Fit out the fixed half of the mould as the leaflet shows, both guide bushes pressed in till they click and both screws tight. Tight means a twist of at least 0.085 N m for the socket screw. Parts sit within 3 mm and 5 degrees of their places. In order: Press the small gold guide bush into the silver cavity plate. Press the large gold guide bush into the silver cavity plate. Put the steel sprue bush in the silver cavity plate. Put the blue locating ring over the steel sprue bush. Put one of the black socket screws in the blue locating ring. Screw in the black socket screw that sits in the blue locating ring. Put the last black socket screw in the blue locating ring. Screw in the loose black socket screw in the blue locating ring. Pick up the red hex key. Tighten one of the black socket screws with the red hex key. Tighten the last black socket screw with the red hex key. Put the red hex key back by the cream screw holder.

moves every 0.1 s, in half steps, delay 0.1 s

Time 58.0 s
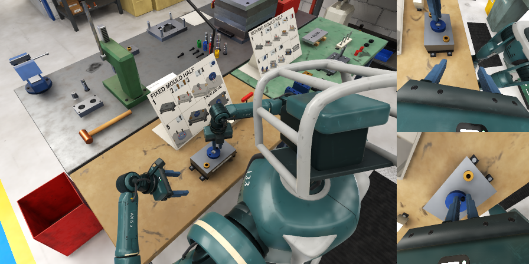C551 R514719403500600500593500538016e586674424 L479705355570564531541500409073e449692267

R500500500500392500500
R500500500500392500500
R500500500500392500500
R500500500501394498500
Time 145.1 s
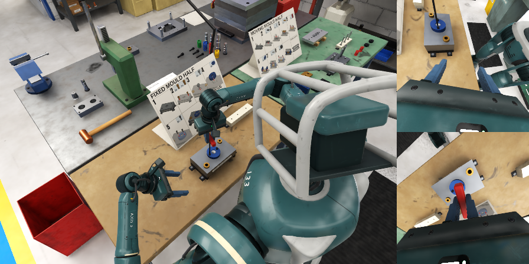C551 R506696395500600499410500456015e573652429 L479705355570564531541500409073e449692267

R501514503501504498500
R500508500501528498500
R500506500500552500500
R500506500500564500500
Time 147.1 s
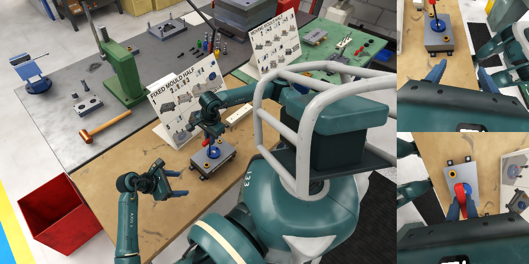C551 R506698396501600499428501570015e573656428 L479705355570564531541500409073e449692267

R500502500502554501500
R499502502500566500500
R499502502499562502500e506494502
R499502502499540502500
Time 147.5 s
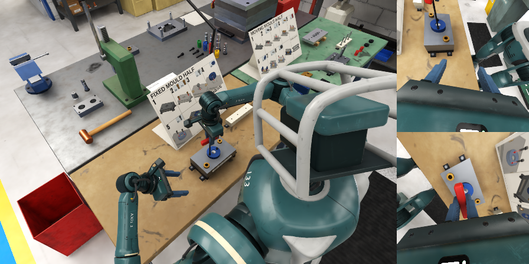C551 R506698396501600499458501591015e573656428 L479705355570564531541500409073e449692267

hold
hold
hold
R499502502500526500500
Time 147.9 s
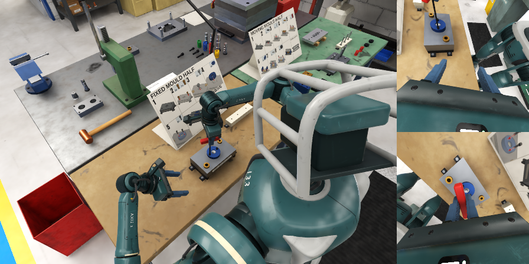C551 R506698396500600499468501595015e573655428 L479705355570564531541500409073e449692267

R499502502502546501500
R499502502502536501500
hold
hold
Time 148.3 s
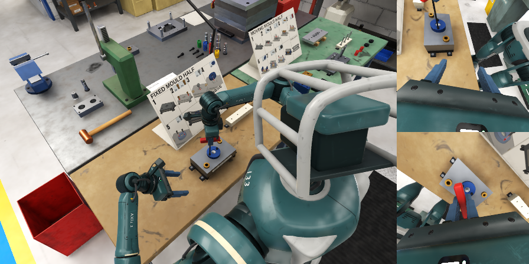C551 R506698395500600500488500599015e573656428 L479705355570564531541500409073e449692267

R499502502500530500500
R499502502500552500500
R499502502500540500500
R499502502500518500500
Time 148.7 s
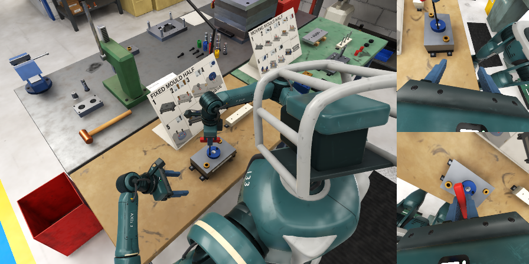C551 R506698395501600500510500600016e573656428 L479705355570564531541500409073e449692267

hold
hold
R501502504500494500500
R501500504500484500500
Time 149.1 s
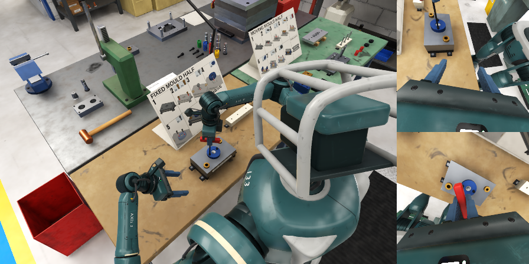C551 R506698395501600500512500599016e573656428 L479705355570564531541500409073e449692267

R499500502500478500500
R499496502502478501500
R501486503502482501500
R506478506500486500500e506472506
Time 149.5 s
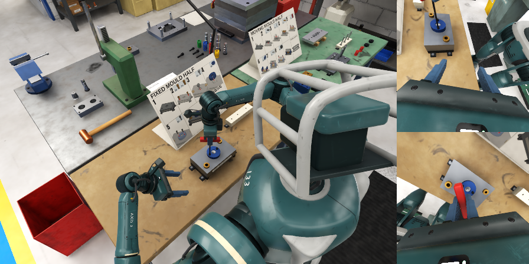C551 R506697396500600499497501600015e573656428 L479705355570564531541500409073e449692267

R512482510500480500500e516466509
R516492516500472500500e522474509
R521498519500468500500e527490506
R523498520500466500500
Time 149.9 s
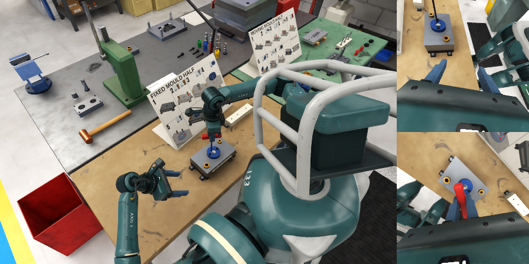C551 R508695398500600500483500599015e576651430 L479705355570564531541500409073e449692267

R521498519500468500500
R518500516500470500500
R515498513500476500500
R510498509500478500500
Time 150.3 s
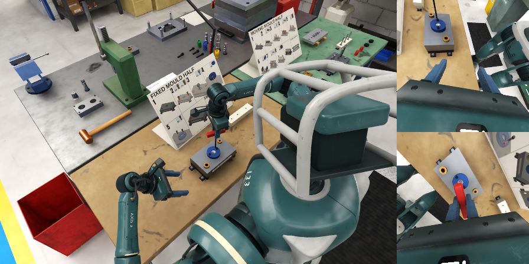C551 R512694402500600499460501592015e582650431 L479705355570564531541500409073e449692267

R505498506500454500500
R501500503500426500500
R500500500500414500500
R500500500500410500500
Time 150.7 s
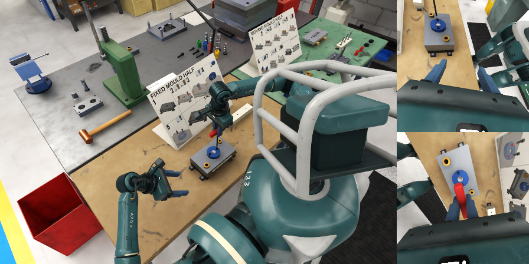C551 R514694403500600499431501573015e584650431 L479705355570564531541500409073e449692267

R500500500500410500500
R500500500500416500500
R500500500500446500500
hold
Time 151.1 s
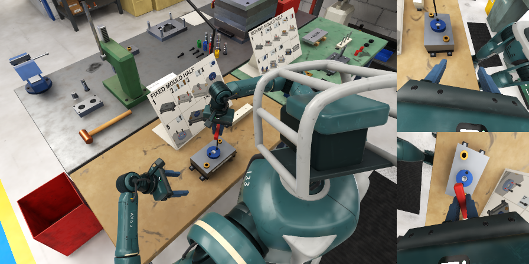C551 R514694403500600499401500516015e584649431 L479705355570564531541500409073e449692267

hold
hold
R501504498
R499510496
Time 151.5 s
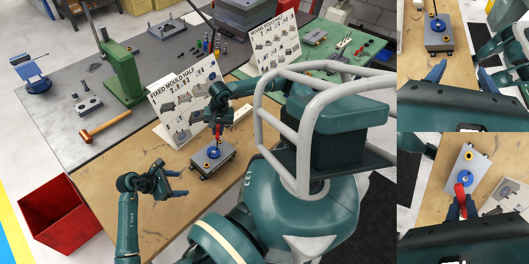C551 R514694403500600499400500508015e584649431 L479705355570564531541500409073e449692267

R499514496
R501514498
R500514500
R500512500500504500500
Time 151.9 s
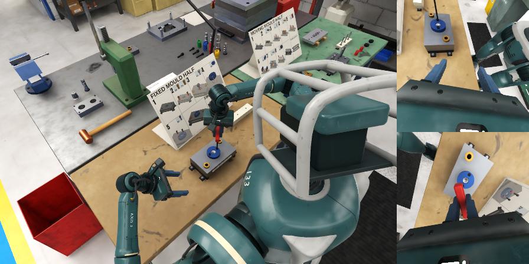C551 R514697403500600499400500508015e584651431 L479705355570564531541500409073e449692267

R500508500500526500500
R500508500500550500500
R500508500500564500500
R500508500500568500500
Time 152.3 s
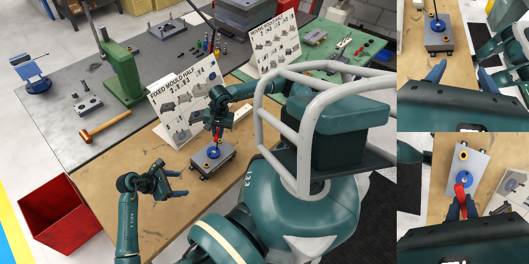C551 R514698403500600500405500532015e584651431 L479705355570564531541500409073e449692267

R500504500500566500500
R500504500500562500500
R499504502500540500500
hold
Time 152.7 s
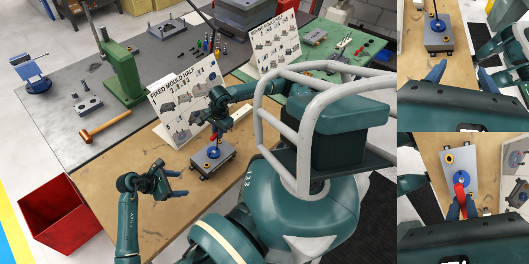C551 R514698403501600500430500572015e584653430 L479705355570564531541500409073e449692267

hold
R500504500500528500500
R500504500500554500500e502498501
R499504502500564500500
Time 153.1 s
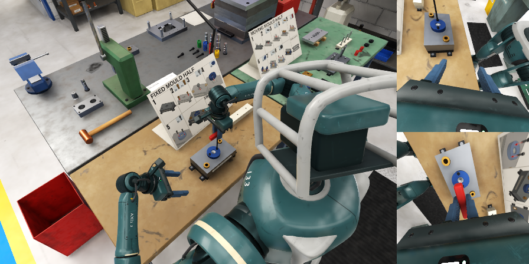C551 R514698403501600500446501584015e584652430 L479705355570564531541500409073e449692267

R499504502500562500500
R499504502500540500500
R500504500499516502500
hold
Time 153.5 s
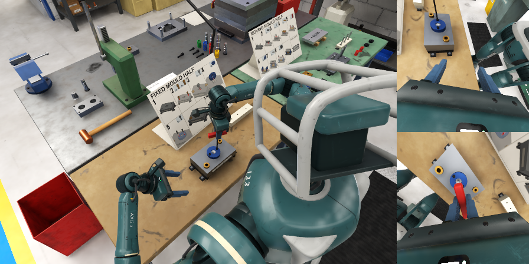C551 R514698403501600500472501596015e584653430 L479705355570564531541500409073e449692267

R499504502500502500500
hold
R499504502500506500500
R500504500500528500500
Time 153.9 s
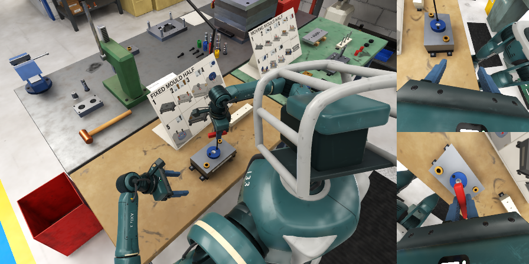C551 R514698403501600499474501596015e584653430 L479705355570564531541500409073e449692267

R499504502500552500500
R499504502500566500500
R501504503500564500500
R501504503500542500500
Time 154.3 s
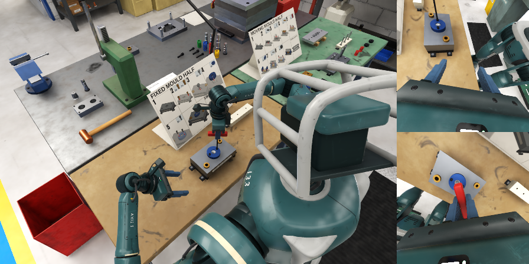C551 R514698403501600499508501600016e584653430 L479705355570564531541500409073e449692267

hold
hold
hold
R499502502500496500500
R499502502500484500500
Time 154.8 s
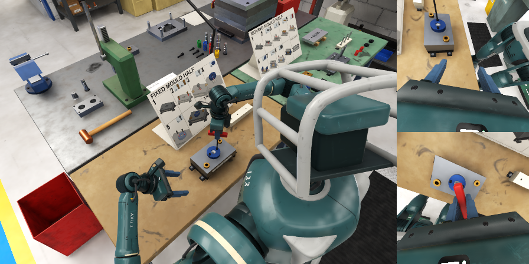C551 R514698403500600499519501598016e584654430 L479705355570564531541500409073e449692267

R499500502502478501500
R501496503502478501500
R502480507500484500500
R508464515500492500500
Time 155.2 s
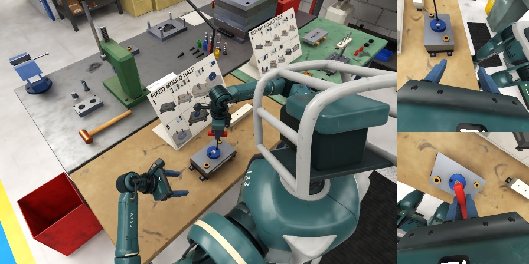C551 R514697403500600499504501600015e584653430 L479705355570564531541500409073e449692267

R523472539502488501500
R540492565500478500500
R553504586501472498500
R557508593501470498500
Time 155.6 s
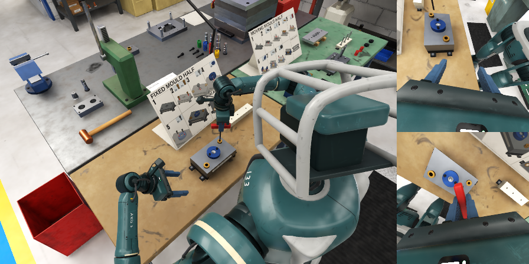C551 R519693411500600500495500600015e591651431 L479705355570564531541500409073e449692267

R556510595500470500500
R557510593500470500500
R557510593502470501500
R556510595502470501500
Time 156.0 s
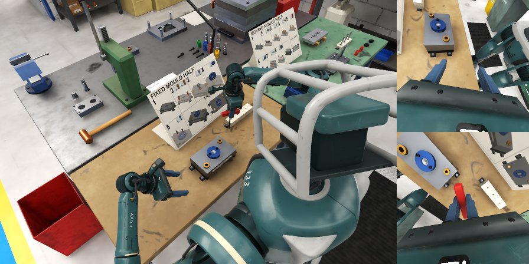C551 R532695434500600499470501596015e608649429 L479705355570564531541500409073e449692267

R557512593502470501500
R557514593501470498500
R554518588501472498500
R551522583502472501500
